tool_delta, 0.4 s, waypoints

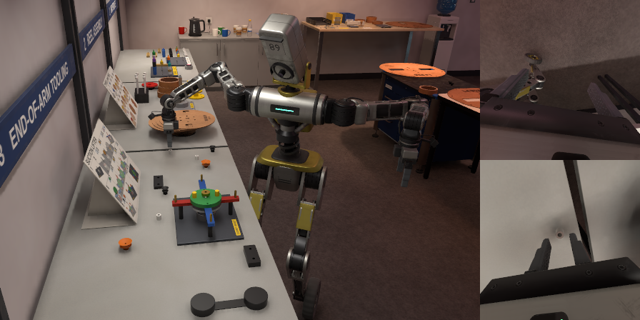R -323 819 1882, 0 100 0, -10 0 99, 36. L 599 690 1334, 0 100 0, -21 0 -98, 110. Base. Camera 877, 1 43 90, 100 -2 0

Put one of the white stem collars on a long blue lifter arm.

R499499542500499500500 L500500500
